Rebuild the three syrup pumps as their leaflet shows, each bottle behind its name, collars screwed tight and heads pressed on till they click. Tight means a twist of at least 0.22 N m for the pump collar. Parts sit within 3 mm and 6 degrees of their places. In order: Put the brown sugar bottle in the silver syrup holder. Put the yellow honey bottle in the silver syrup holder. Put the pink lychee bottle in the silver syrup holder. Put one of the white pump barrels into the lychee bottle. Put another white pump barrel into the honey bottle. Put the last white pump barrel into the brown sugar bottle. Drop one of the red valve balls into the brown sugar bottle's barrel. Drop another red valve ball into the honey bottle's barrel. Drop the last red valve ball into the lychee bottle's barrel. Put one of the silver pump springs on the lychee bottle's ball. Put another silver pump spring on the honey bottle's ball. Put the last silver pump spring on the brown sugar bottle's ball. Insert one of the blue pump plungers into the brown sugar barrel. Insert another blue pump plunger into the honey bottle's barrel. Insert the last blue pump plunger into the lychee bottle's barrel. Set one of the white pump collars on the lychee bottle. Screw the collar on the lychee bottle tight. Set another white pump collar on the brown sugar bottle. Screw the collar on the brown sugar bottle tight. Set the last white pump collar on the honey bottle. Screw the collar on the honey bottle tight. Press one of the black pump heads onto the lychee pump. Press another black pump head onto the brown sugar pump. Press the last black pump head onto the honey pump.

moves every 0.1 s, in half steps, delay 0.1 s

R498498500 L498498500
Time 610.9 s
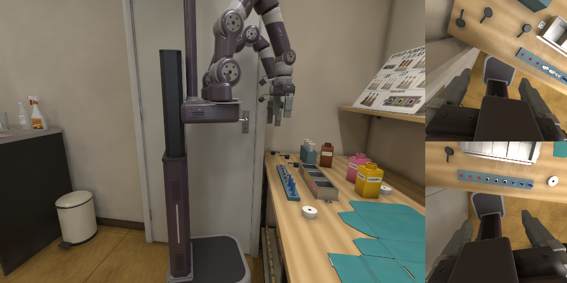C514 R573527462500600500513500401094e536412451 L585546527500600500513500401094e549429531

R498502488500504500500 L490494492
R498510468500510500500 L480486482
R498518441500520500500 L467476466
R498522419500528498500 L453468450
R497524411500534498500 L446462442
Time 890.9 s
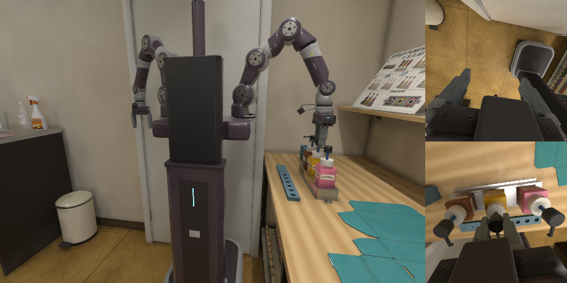C514 R614557455501600499487500401027e578442470 L389553551500600500598500481094e420440525

R498498502499500494500
R500498502499498494500
hold
hold
hold
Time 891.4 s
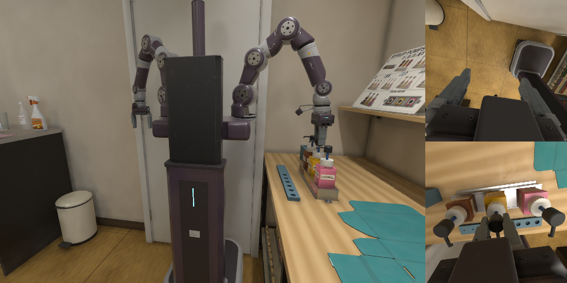C514 R614557455505600499487499401027e577441471 L389553551500600500598500481094e420440525

R498500500500502500529
hold
hold
hold
hold
hold
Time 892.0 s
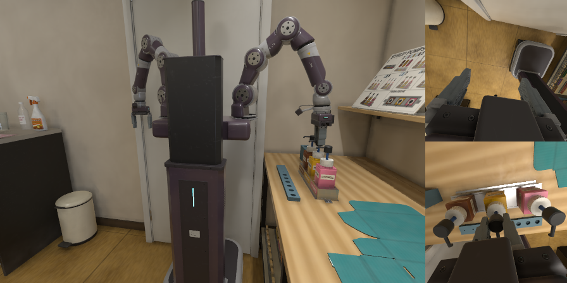C514 R614557455505600499486500401032e577441471 L389553551500600500598500481094e420440525

R500498500
hold
hold
R498484500
R498464500500498500524
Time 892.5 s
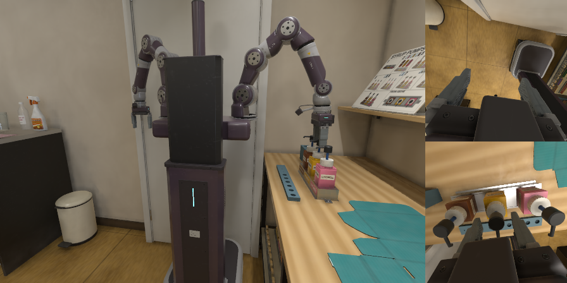C514 R614557455505600499486500401056e576440471 L389553551500600500598500481094e420440525

R500442502
R502430502
R502440502
R500460502
R502478500
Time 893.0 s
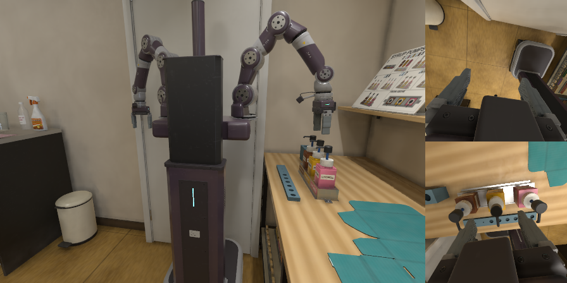C514 R614542455506600499487499401080e567434475 L389553551500600500598500481094e420440525

hold
hold
hold
hold
hold
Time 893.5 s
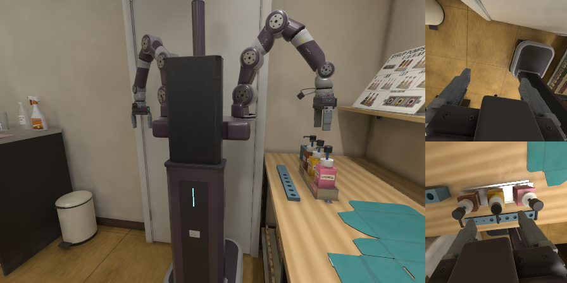C514 R614540455505600499487500401080e566434475 L389553551500600500598500481094e420440525

hold
hold
hold
hold
hold
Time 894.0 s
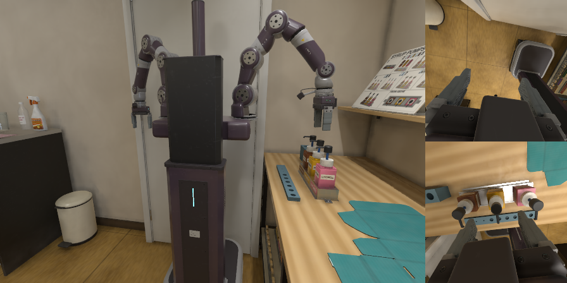C514 R614540455505600499487500401080e567434475 L389553551500600500598500481094e420440525

done
